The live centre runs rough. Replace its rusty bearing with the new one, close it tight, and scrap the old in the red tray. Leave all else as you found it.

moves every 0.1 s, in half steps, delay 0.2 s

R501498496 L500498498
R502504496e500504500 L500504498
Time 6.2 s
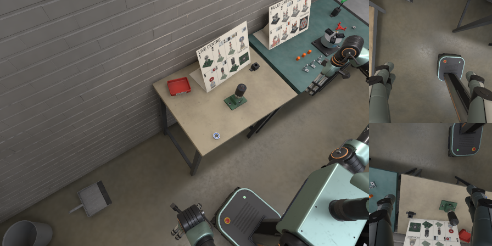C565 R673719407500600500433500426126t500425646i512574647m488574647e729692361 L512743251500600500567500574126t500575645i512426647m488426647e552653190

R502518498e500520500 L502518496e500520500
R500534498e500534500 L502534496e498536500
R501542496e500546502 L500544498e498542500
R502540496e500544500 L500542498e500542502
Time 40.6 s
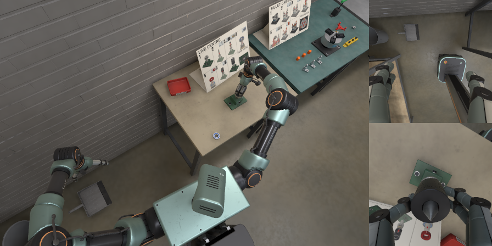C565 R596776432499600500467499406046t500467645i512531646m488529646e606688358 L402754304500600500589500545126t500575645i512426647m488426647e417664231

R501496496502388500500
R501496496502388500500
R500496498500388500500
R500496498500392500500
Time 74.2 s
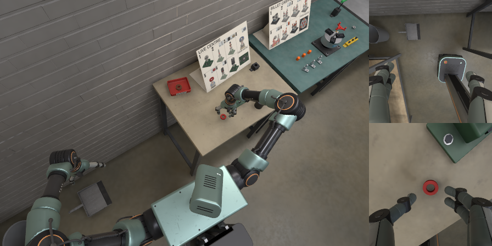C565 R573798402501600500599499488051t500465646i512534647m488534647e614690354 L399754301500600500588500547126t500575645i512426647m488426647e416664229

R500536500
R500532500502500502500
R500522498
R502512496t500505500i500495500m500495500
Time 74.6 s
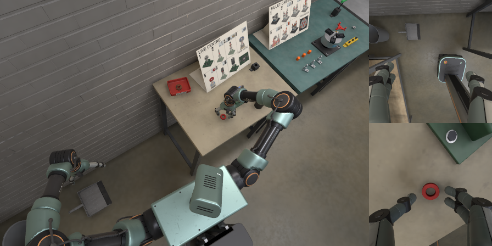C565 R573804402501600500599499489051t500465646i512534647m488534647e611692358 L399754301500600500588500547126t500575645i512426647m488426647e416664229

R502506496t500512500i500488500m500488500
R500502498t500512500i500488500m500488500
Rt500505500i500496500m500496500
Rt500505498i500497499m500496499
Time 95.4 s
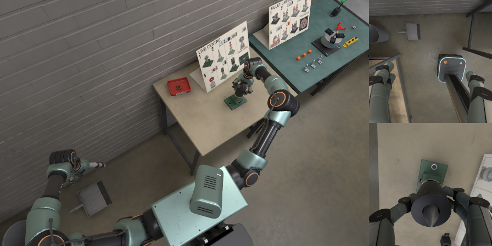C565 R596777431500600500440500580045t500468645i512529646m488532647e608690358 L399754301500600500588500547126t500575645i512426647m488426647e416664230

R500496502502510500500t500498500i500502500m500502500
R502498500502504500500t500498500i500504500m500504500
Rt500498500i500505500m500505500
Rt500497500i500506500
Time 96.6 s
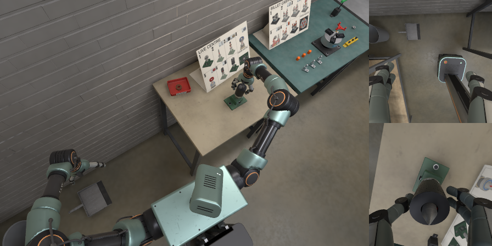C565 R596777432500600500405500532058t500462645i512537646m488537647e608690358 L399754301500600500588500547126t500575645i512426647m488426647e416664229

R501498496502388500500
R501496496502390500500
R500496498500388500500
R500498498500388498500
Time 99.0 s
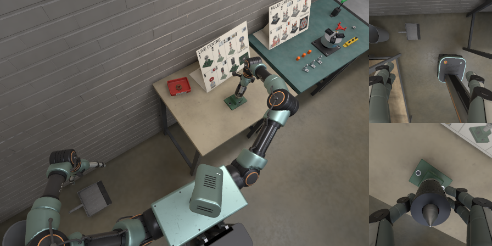C565 R596777432500600500531500595050t500466646i512533647m488533647e608690358 L399754301500600500588500547126t500575645i512426647m488426647e416664229

Rt500507499m500495499
Rt500522494i500488497m500486497
R499496496502508500500t500534488i500478493m500476493
R500496498502546500500t500537485i500474491m500472491
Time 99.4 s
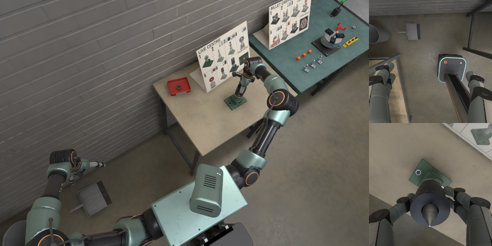C565 R596777432500600500531500595049t500465646i512531647m488532646e608690358 L399754301500600500588500547126t500575645i512426647m488426647e416664229

R500496498500588500500i500473491m500471491
R500496498500608500500
R501496496500610500500
R501496496500610500500
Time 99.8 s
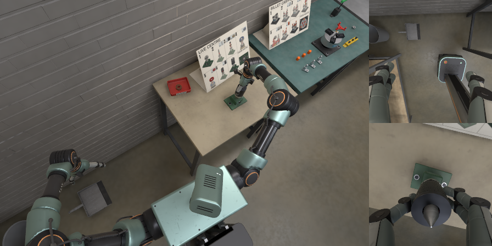C565 R596777432500600500576500565046t500468645i512530646m488532646e608690358 L399754301500600500588500547126t500575645i512426647m488426647e416664229

R501496496500612502500
R501496494500610502500
R499496494500612500500
R499496494500610500500
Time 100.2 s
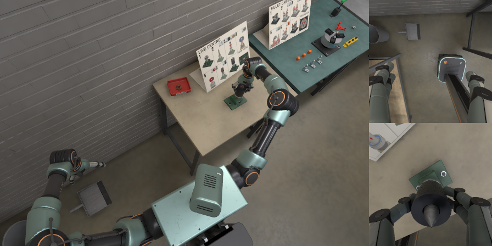C565 R596777433500600500599500488046t500468645i512530646m488532646e608690358 L399754301500600500588500547126t500575645i512426647m488426647e416664229

R497496494500610502500
R497496494500610502500
R497496496500614500500
R495496495500612500500
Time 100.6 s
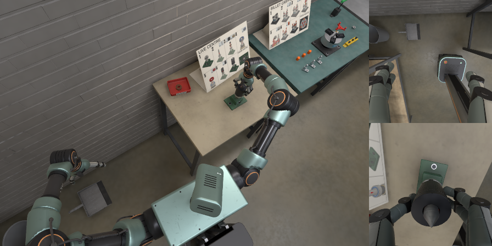C565 R597777432500600500558500418046t500468645i512530646m488532646e608690358 L399754301500600500588500547126t500575645i512426647m488426647e416664229

R495496495500612500500
R495496495502612502500
R494496497502610500500
R494496497500612500500
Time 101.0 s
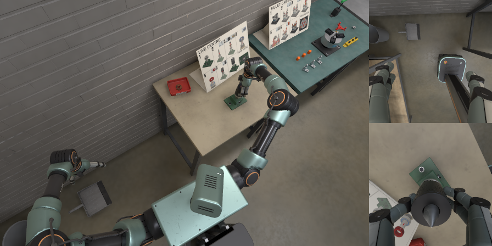C565 R597777432500600500479500402046t500468645i512530646m488532646e608690358 L399754301500600500588500547126t500575645i512426647m488426647e416664229

R494496499500612500500
R494496499502612500500
R494496499502612500500
R494496501502610500500
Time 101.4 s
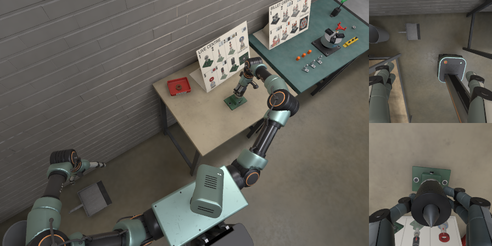C565 R597777432500600500413500451046t500468645i512530646m488531646e608690358 L399754301500600500588500547126t500575645i512426647m488426647e416664230

R496496501502610500500
R496496501502610500500
R496496501500610500500
R498496502500612500500
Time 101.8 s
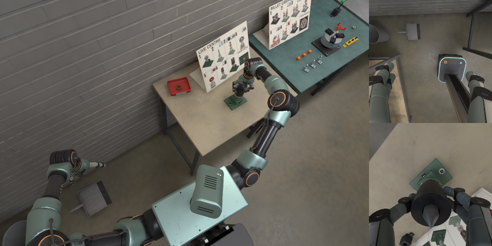C565 R596777431500600500405500531046t500468645i512530646m488531646e608690358 L399754301500600500588500547126t500575645i512426647m488426647e416664230

R498496502502604500500t500527491i500480494m500478494
R498496502502570500500t500510498i500493499m500492499
R500496502500532500500t500499500i500501500m500501500
Rt500498500i500502500m500502500
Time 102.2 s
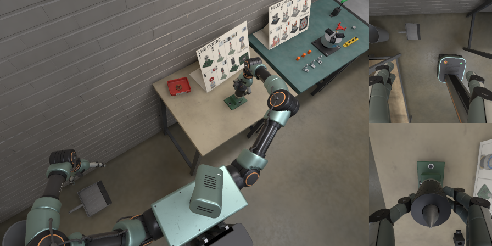C565 R596777432500600500448500585047t500467645i512530646m488531646e608690358 L399754301500600500588500547126t500575645i512426647m488426647e416664230

Rt500498500i500504500m500504500
Rt500498500i500504500m500505500
Rt500497500i500505500
hold
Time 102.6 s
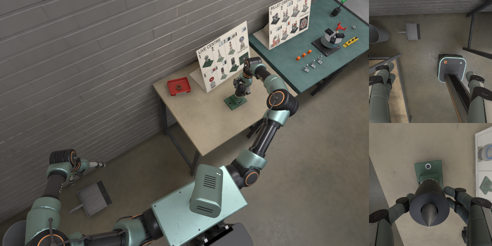C565 R596777432500600500452500588054t500463645i512533646m488535646e608690359 L399754301500600500588500547126t500575645i512426647m488426647e416664229

Ri500503500
Rt500500501
Rt500501500
Rt500501500
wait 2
R502498496502454500500
R501498496502408500500
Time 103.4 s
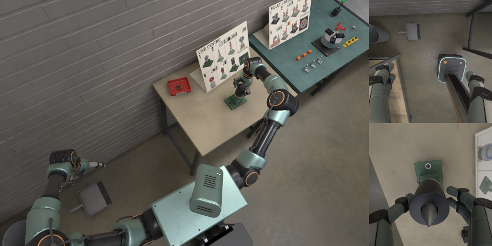C565 R596777432500600500452500588058t500462645i512537646m488537646e608690358 L399754301500600500588500547126t500575645i512426647m488426647e416664229

R501498496500392500500
R500496498500390500500
R500498498500388500500
R500498498500390498500
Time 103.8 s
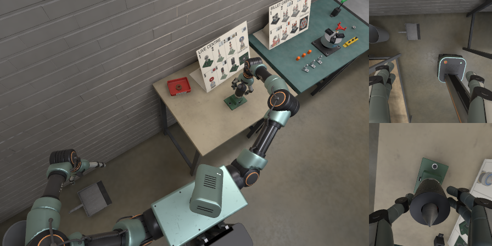C565 R596777432499600500408499540058t500462645i512537646m488537646e608690358 L399754301500600500588500547126t500575645i512426647m488426647e416664229

R500498498500390498500
R501498496500390500500
R501498496500388500500
R500498498500388500500
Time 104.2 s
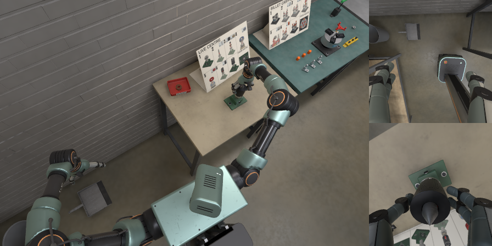C565 R596777432500600500408500460058t500462645i512537646m488537646e608690358 L399754301500600500588500547126t500575645i512426647m488426647e416664229

R498496498502388500500
R500496498502388500500
R501498496500388500500
R501498496500390500500
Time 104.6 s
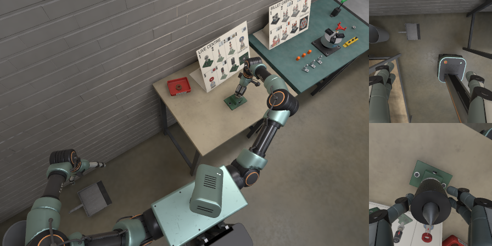C565 R596777432500600501469500405058t500462645i512537646m488537646e608690358 L399754301500600500588500547126t500575645i512426647m488426647e416664229

R500498498500386500500
R500498498500388500500
R500498498500390500500
R500496498502388500500
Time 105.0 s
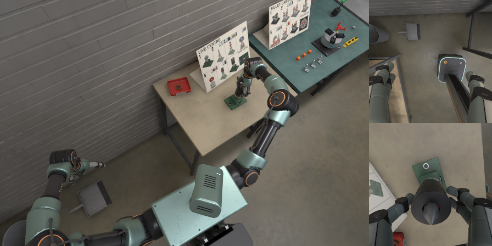C565 R596777432500600500550500413058t500462645i512537646m488537646e608690358 L399754301500600500588500547126t500575645i512426647m488426647e416664229

R501496496502386500500
R501498496500390500500
R501498496500390500500
R500498498502390500500
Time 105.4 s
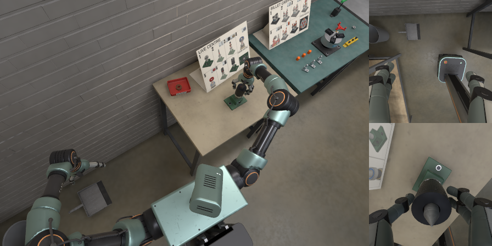C565 R596777432500600500598500479058t500462645i512537646m488537646e608690358 L399754301500600500588500547126t500575645i512426647m488426647e416664229

R500498498502390500500
R501498496500390500500
R499498496500390500500
R498498498500396500500t500504500i500496500m500496500
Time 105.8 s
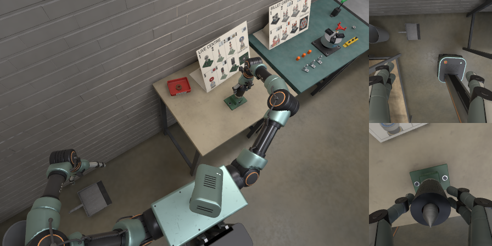C565 R596777432500600500581500558058t500462645i512537646m488537646e608690358 L399754301500600500588500547126t500575645i512426647m488426647e416664229

R500496498500430500500t500507500i500494500m500494500
R500496498500468500500t500509498i500493499m500493499
Rt500501500i500498500m500497500
R502498498t500499500i500496500m500501500
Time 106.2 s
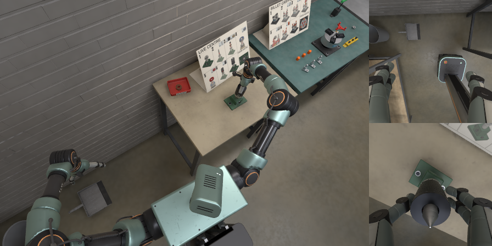C565 R596777432499600500532500595051t500465646i512533646m488533646e608690358 L399754301500600500588500547126t500575645i512426647m488426647e416664229

Rt500511498i500493499m500492499
Rt500526493i500483496m500482496
R501498496500508500500t500537485i500475492m500473492
R500498498502546500500i500475492
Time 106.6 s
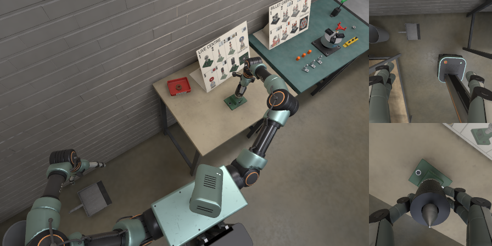C565 R596777432499600500531500595047t500467645i512530646m488531646e608690358 L399754301500600500588500547126t500575645i512426647m488426647e416664229

R502498498500588500500t500536485i500473491m500472491
R502496498500608500500t500535486i500473492
R500496498500610500500
R501496496500612500500
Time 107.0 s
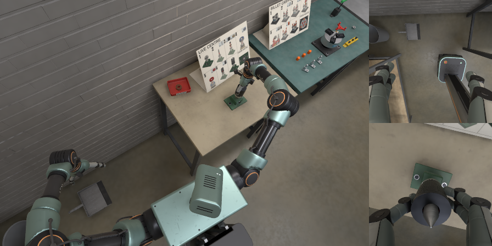C565 R596777432500600500575500566046t500468645i512530646m488532646e608690358 L399754301500600500588500547126t500575645i512426647m488426647e416664229

R501496496500610500500
R501498496500610500500
R501496496500612502500
R501496496500610502500
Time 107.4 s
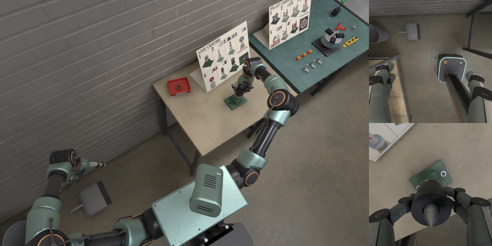C565 R596777432500600501600500498046t500468645i512530646m488532646e608690358 L399754301500600500588500547126t500575645i512426647m488426647e416664229

R499498496500612500500
R499496496500614500500
R499496496500612502500
R497498496500612502500
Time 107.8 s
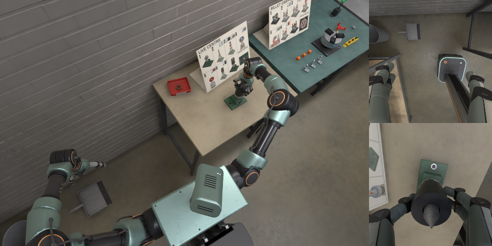C565 R596777432500600500566500425046t500468645i512530646m488532646e608690358 L399754301500600500588500547126t500575645i512426647m488426647e416664229

R497496496500612500500
R497496496500610500500
R496496498500610500500
R496496498502612500500
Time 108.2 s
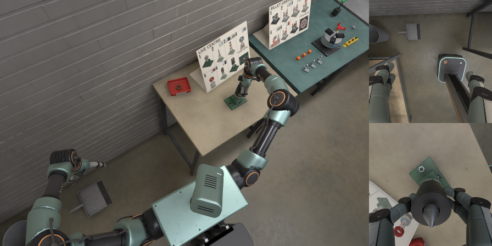C565 R597777432500600500478500402046t500468645i512530646m488532646e608690358 L399754301500600500588500547126t500575645i512426647m488426647e416664229

R496496498502614500500
R496496499500612500500
R496496499500612500500
R496496499502610500500
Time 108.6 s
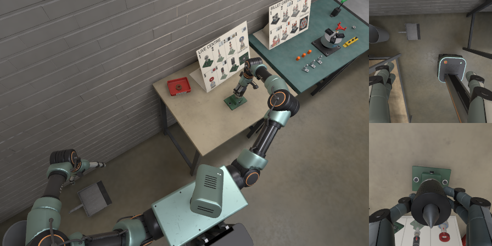C565 R597778432500600500418500442046t500468645i512530646m488532646e608690358 L399754301500600500588500547126t500575645i512426647m488426647e416664230

R496496499502612500500
R498496502502610500500
R498496502500612500500
R498496502500610500500
